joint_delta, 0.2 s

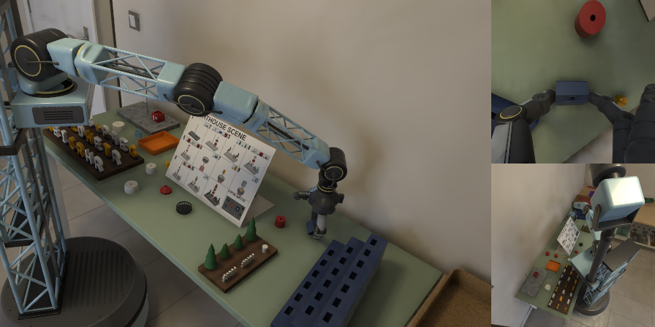R joints 33 88 27 37 -23 60 -94, 900 -341 29, 3 13 -99, 25 96 13, 56, tips 0 -43 176, 30 124 158, 0 36 178, -30 124 157. Torso joints 640. Base. Camera 331 -1312 951, 24 81 -54, 97 -24 8

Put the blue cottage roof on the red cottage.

R506487503516504500499483t500509499i500494505m500489497r500493506
